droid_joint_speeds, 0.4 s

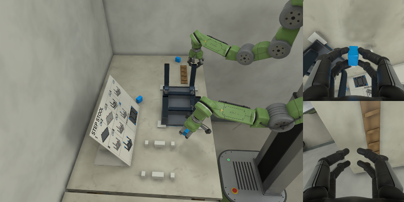R joints 29 1 43 57 124 121 124, 461 -475 948, -7 -24 -97, 96 -28 0, 18, tips 18 -17 146, 18 16 146, -18 17 146, -18 -16 146. L joints -4 -11 49 65 41 -105 -87, 547 123 944, 25 -17 -95, 58 82 1, 18, tips 18 16 145, 18 -18 145, -18 -18 145, -18 16 145. Torso joints 848. Base. Camera 646 819 1874, 8 -70 -71, -100 -7 -4

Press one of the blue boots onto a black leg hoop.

[0.00, 0.00, 0.00, 0.00, 0.00, 0.00, 0.00, 0.86, 0.000, 0.000, 0.000, 0.000, 0.000, 0.000, 0.000, 0.000, 0.000, 0.000, 0.000, 0.000, -0.30, -0.30, 0.64, 0.16, 0.12, -0.63, 1.09, 0.97, 0.000, 0.000, 0.000, 0.000, 0.000, 0.000, 0.000, 0.000, 0.000, 0.000, 0.000, 0.000, 0.000, 0.000, 0.000, 0.000]
